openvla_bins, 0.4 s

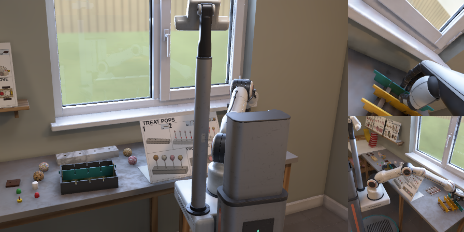R 380 78 2319, -3 92 40, -11 -40 91, 15, tips 21 49 177, 33 84 178, 9 84 178, -14 57 94, -30 56 84. Base. Camera 832, 2 -95 -30

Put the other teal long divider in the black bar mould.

128 129 128 128 128 128 24 128 129 128 128 126 128 128 126 128 128 128 128 128 128 128 128 128 128
